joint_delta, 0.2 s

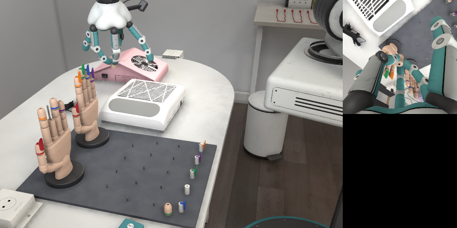R joints -27 25 97 -6 57 -73, 562 237 271, 6 -7 -100, -24 97 -8, 11, tips 0 -12 146, 90 -29 144, 8 11 146, -8 13 146, -97 -31 142. Torso joints 683. Camera -13 907 598, 44 -74 -50, -86 -51 -1

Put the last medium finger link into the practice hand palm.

R492503478521514406499t500526480i499500501m486478482r514477481l501500500
